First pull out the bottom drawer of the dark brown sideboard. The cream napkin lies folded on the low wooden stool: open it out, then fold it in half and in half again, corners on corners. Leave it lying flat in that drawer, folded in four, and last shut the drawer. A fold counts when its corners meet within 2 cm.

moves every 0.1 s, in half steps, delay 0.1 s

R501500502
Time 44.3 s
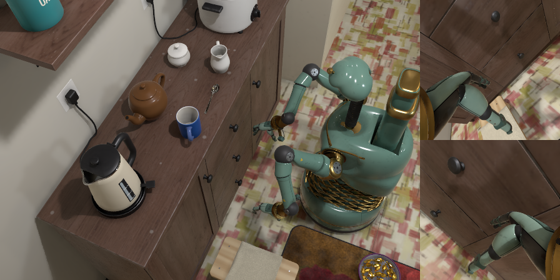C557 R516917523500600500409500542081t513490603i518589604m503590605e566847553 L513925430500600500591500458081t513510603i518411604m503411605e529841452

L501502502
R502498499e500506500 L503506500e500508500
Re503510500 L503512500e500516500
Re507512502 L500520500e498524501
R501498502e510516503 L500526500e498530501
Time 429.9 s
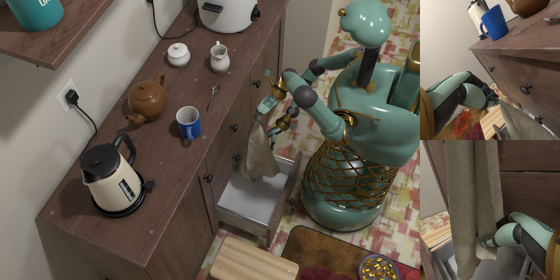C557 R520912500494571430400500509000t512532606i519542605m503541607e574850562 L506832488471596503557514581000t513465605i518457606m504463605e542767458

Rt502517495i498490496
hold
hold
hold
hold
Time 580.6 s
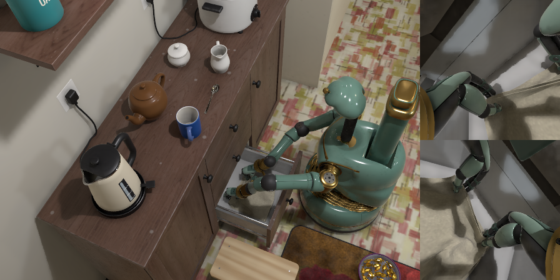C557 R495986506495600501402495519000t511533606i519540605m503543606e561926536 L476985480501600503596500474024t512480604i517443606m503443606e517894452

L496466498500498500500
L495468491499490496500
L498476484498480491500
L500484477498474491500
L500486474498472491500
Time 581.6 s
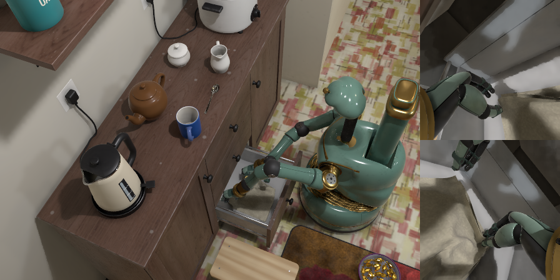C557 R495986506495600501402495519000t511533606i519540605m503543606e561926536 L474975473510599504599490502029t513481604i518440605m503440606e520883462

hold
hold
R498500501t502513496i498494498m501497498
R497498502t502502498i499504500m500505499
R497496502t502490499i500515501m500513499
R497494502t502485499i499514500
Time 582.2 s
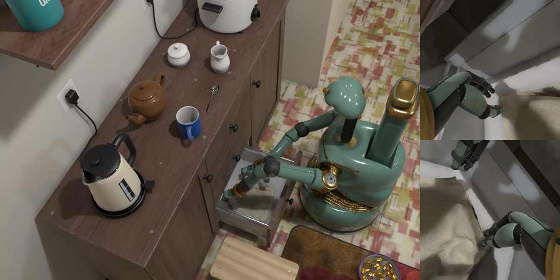C557 R494986506495600501402495519000t511534605i519542605m503544606e561926535 L474975473510599503599490502029t513481604i518440605m503440606e521883462

R498490501t501484499i499516500m500512500
R500482500t500491499i499509499
R503474500t500497500i499505500
R504468499i500501500
R508466497e500496516
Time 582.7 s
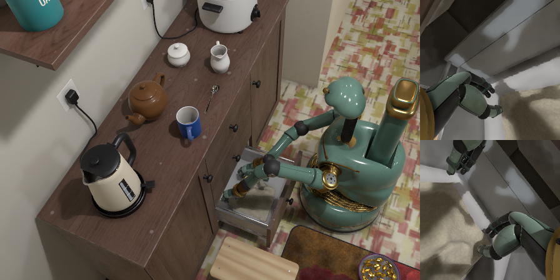C557 R493982507495600501402495519028t513519604i518560605m503559605e560924537 L474975473510599503599490502029t513481604i518440605m503440606e520883462

R513470494e500498516
R517478492
R515484493
R509492495
hold
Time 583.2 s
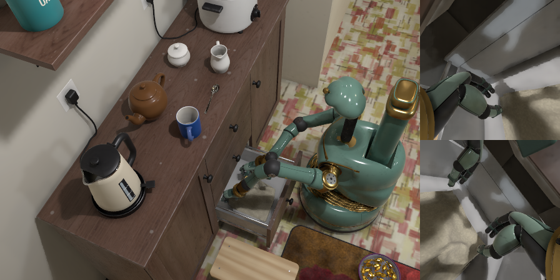C557 R496975505495600501402495519028t513519605i518560605m503560605e559923541 L474975473510599503599490502029t513481604i518440605m503440606e521883462

hold
L512496499500514503500
L523490497498530504500
L533482497497544505500
L540480499498554507500
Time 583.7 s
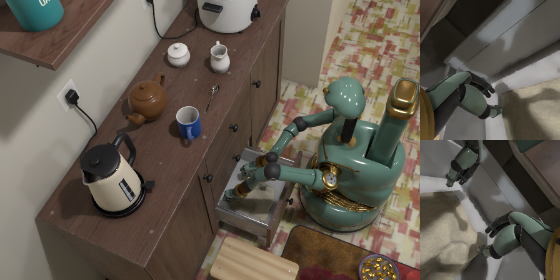C557 R497975505495600501402495519028t513519605i518560605m503560605e559922541 L477974472509600502599491491029t513481604i518440605m503440606e521881456

L537478499501558507500
L530478496502558509500
L525480496503558508500
L520480497507558505500
L516480495508558507500
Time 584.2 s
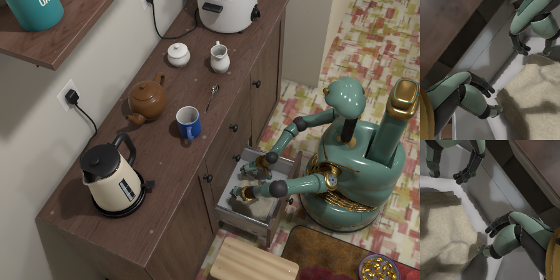C557 R497975505495600501402495519028t513519605i518560605m503560605e559923541 L485969472501600499581499442029t513481604i518440605m503440606e525880435

L513480494508558507500
L513480494508558507500
L513482494508558507500e513536464
L509490493511556504500e501542482
L504498492514556502500
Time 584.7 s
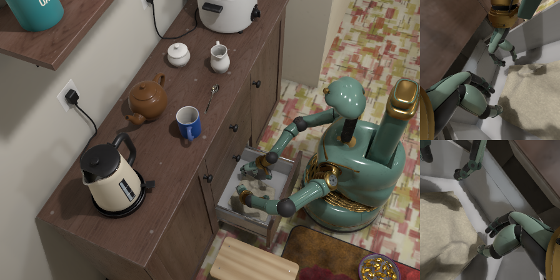C557 R497975505495600501402495519028t513519605i518560605m503560605e559922541 L489964471497600507538508408029t513481604i518440605m503440606e531888420

L500502490517556502500
L500502490517556502500
L501502492513548500500
L501502494510538500500
L502502496507526499500
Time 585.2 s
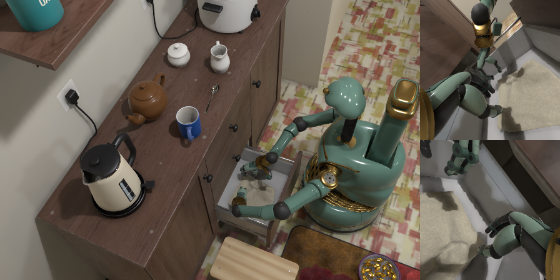C557 R497975505495600501402495519028t513519605i518560605m503560605e559922541 L488964468503598522489522403029t513481604i518440605m503440606e526899423

L502500499506516501500
L503500500503508500500
L503500500
hold
hold
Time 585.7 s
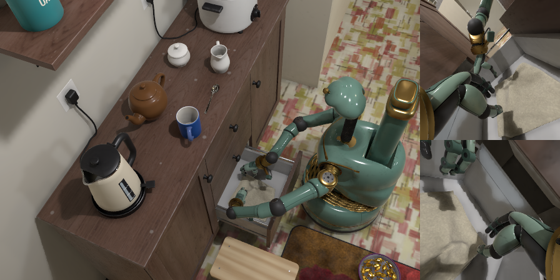C557 R497975505495600501402495519028t513519605i518560605m503560605e559922541 L489964468507596526475526407029t513481604i518440605m503440606e523902428

R502498503499492498500 L514498504494506499500t500495500i500505500m500505500
R503498508500482497500 L527500512490514497500m500506500
R504498512501474494500 L540500519486520496500t500495500i500506500m500506500
R504500515499468493500 L551500523482524494500t500496500i500505500m500504500
R502500516499464493500 L557502524479528493500t500501500i500501500m500501500
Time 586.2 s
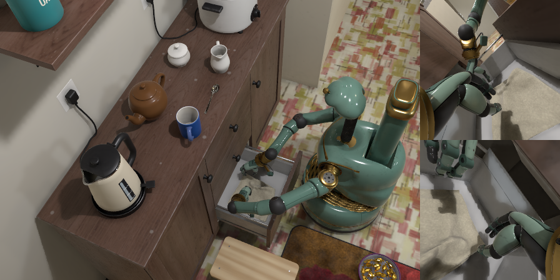C557 R497975506498600501400498504028t513519605i518560605m503560605e559922545 L495965471511598516465519408018t513476604i518446606m503446606e523899429

R502500516501466492500 L558502525478528492500t501493498i500505498m500504498
R503498513499472493500 L557502527480528490500t500498500i500501500m500501500
R503498510499478496500 L557504527481528492500t500495499i500504499m500503499
R502498506500484497500 L555514525485522494500t501491497i499507498m500504499
R501498504500490497500 L553522525490514497500t500501500i500499500m500499500
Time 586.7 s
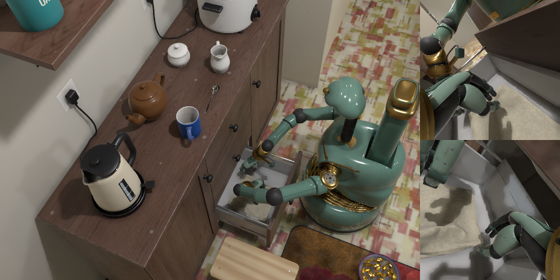C557 R498975510504600501403504477028t513519605i518560605m503560605e560920551 L511966477519598493443506418009t513471604i518451605m503450605e521893435

R502500503499494498500 L543526522496506498500t499503501i500496501
R503500500500498500500 L533524520t499505502
L522520515
L516514510
L509508505
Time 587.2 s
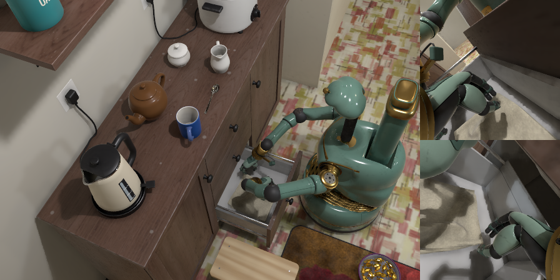C557 R498975510505600501404505474028t513519605i518560605m503560605e560920551 L520972482520597489439504420012t513473604i518448605m503448605e519894439

hold
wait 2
L503504500
L506510501
L507516502
L507520502
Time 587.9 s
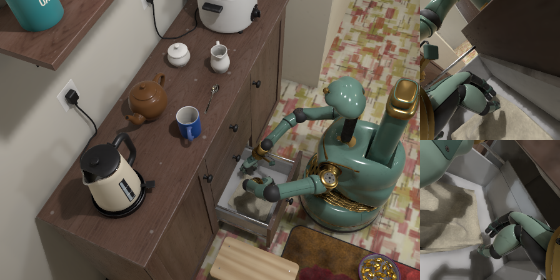C557 R498975510505600501404505474028t513519605i518560605m503560605e560920551 L521974482520597490440504420012t513473604i518448605m503448605e519895440

L508522501
L510522503
L508520504
L508520504
L508522504
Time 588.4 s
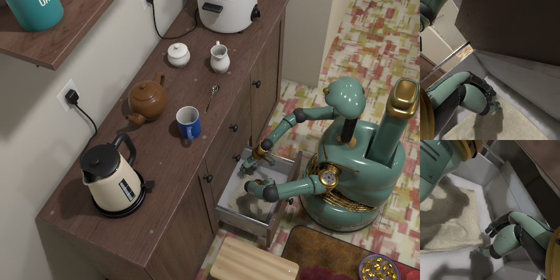C557 R498975510505600501404505474028t513519605i518560605m503560605e560920551 L523980483520597490440504420012t513473604i518448605m503448605e518899442

L508520504
L508518501
L507516502
L506512501
L504508502
